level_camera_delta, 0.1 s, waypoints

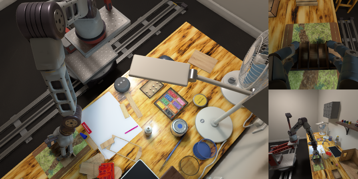R -418 946 100, -49 75 -45, -68 0 74, 65, tips 18 -41 147, 18 40 146, -18 44 147, -18 -45 147. Camera 980, -5 92 39, 100 6 0

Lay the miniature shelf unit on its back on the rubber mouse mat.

R500499500500500500501t500498500i500502500m500474496r500527496
